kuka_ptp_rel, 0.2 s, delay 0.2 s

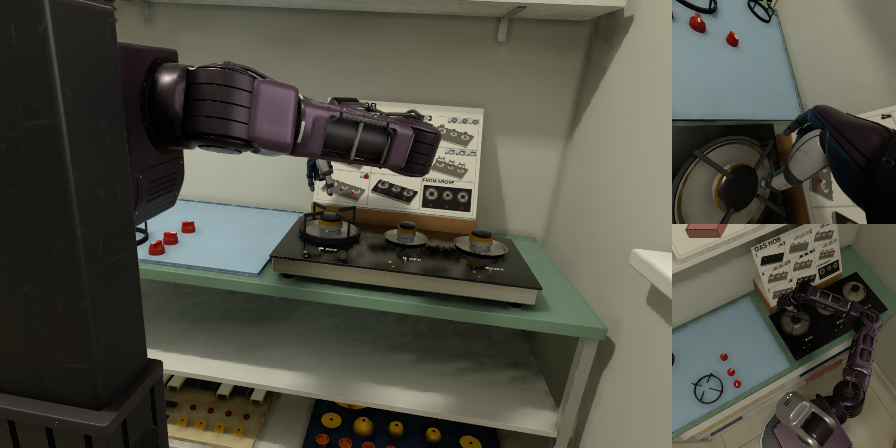R joints 72 55 -69 97 80 -67 -7, 535 -205 154, -3 -14 -99, 70 71 -12, 42, tips 12 2 105, 12 76 105, 5 36 62, -9 34 55, -18 33 50. Torso joints 707. Base. Camera -459 -391 417, 94 13 -33, 16 -98 6

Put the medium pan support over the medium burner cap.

PTP_REL {A1 0.18, A2 -0.37, A3 -0.12, A4 0.13, A5 -0.34, A6 -0.23, A7 0.51}
GRIP(41.6)
SET_base({forward 0.9, left 28.1, turn_left -0.01})
